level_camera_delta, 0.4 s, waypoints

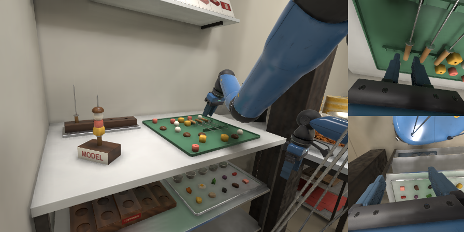R 497 372 637, -4 100 6, -78 0 -62, 94. L 200 226 939, -23 90 35, -84 0 -55, 28. Camera 1129, 2 26 97, 100 -6 0

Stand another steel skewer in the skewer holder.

R500500500 L499535500500500500499
